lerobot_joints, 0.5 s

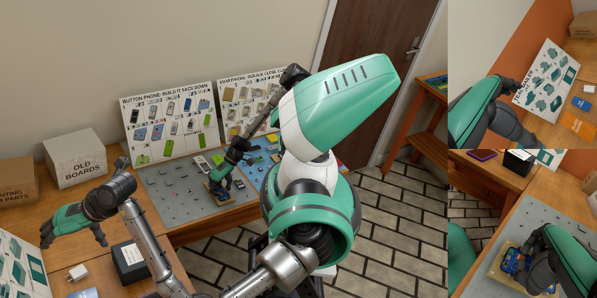R joints 67 94 -128 109 -15 14 81, 220 -349 845, -14 18 -97, 83 56 -1, 1, tips 18 34 106, 19 57 107, 6 44 67, -10 41 61, -22 41 55. L joints 63 41 -23 99 48 -106 25, 530 276 1293, 0 0 -100, -100 0 0, 96, tips 15 12 123, 21 -106 124, 4 -106 125, -13 -107 122, -28 -104 102. Torso joints 407. Base. Camera 237 854 2098, 0 -76 -64, -99 -9 11
{"right_j1.pos": 67.2, "right_j2.pos": 94.2, "right_j3.pos": -127.6, "right_j4.pos": 108.7, "right_j5.pos": -15.1, "right_j6.pos": 13.8, "right_j7.pos": 81.4, "right_grip.pos": 1, "right_thumb_x.pos": 18.1, "right_thumb_y.pos": 34.1, "right_thumb_z.pos": 106.2, "right_index_x.pos": 18.5, "right_index_y.pos": 57.1, "right_index_z.pos": 107.3, "right_middle_x.pos": 6.2, "right_middle_y.pos": 43.5, "right_middle_z.pos": 67.4, "right_ring_x.pos": -10.3, "right_ring_y.pos": 41.0, "right_ring_z.pos": 60.5, "right_little_x.pos": -21.6, "right_little_y.pos": 40.5, "right_little_z.pos": 54.8, "left_j1.pos": 63.0, "left_j2.pos": 41.2, "left_j3.pos": -23.1, "left_j4.pos": 99.4, "left_j5.pos": 48.0, "left_j6.pos": -105.7, "left_j7.pos": 24.5, "left_grip.pos": 100, "left_thumb_x.pos": 15.1, "left_thumb_y.pos": 12.0, "left_thumb_z.pos": 123.1, "left_index_x.pos": 21.1, "left_index_y.pos": -105.7, "left_index_z.pos": 124.2, "left_middle_x.pos": 4.0, "left_middle_y.pos": -106.2, "left_middle_z.pos": 125.3, "left_ring_x.pos": -12.5, "left_ring_y.pos": -106.9, "left_ring_z.pos": 121.5, "left_little_x.pos": -28.1, "left_little_y.pos": -104.4, "left_little_z.pos": 102.2, "t1.pos": 406.7, "forward.pos": 0.0, "left.pos": 0.0, "turn_left.pos": 0.0}

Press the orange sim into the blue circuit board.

{"right_j1.pos": 67.5, "right_j2.pos": 92.0, "right_j3.pos": -128.2, "right_j4.pos": 106.1, "right_j5.pos": -13.1, "right_j6.pos": 17.2, "right_j7.pos": 77.3, "right_grip.pos": 0, "right_thumb_x.pos": 18.5, "right_thumb_y.pos": 35.4, "right_thumb_z.pos": 105.8, "right_index_x.pos": 18.5, "right_index_y.pos": 55.3, "right_index_z.pos": 106.4, "right_middle_x.pos": 6.2, "right_middle_y.pos": 43.6, "right_middle_z.pos": 67.7, "right_ring_x.pos": -10.5, "right_ring_y.pos": 41.1, "right_ring_z.pos": 60.6, "right_little_x.pos": -21.2, "right_little_y.pos": 40.4, "right_little_z.pos": 54.8, "left_j1.pos": 63.0, "left_j2.pos": 41.2, "left_j3.pos": -23.1, "left_j4.pos": 99.5, "left_j5.pos": 48.1, "left_j6.pos": -105.8, "left_j7.pos": 24.5, "left_grip.pos": 100, "left_thumb_x.pos": 15.0, "left_thumb_y.pos": 12.0, "left_thumb_z.pos": 123.1, "left_index_x.pos": 21.1, "left_index_y.pos": -105.7, "left_index_z.pos": 124.2, "left_middle_x.pos": 4.0, "left_middle_y.pos": -106.2, "left_middle_z.pos": 125.3, "left_ring_x.pos": -12.6, "left_ring_y.pos": -106.9, "left_ring_z.pos": 121.5, "left_little_x.pos": -28.1, "left_little_y.pos": -104.4, "left_little_z.pos": 102.2, "t1.pos": 406.7, "forward.pos": 0.0, "left.pos": 0.2, "turn_left.pos": 0.0}
